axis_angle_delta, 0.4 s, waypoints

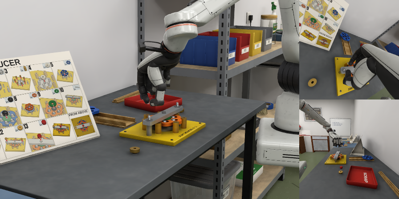R 513 235 115, 2 -1 -100, 65 -76 2, 10, tips 25 44 154, 25 88 156, 9 61 105, -14 57 93, -30 55 84. Base. Camera 159 1693 501, 23 -94 -24, -97 -24 0

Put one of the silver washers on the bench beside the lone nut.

position: -0.1 -1.1 -1.2; rotation: -0.41 0.31 -0.86 1.5; gripper: 0.9; thumb: 0.0 0.1 0.1; index: 0.0 0.1 0.0; middle: 0.0 0.0 0.1; ring: 0.0 0.0 0.1; little: 0.0 0.0 0.0
base: 0.0 0.0 0.0
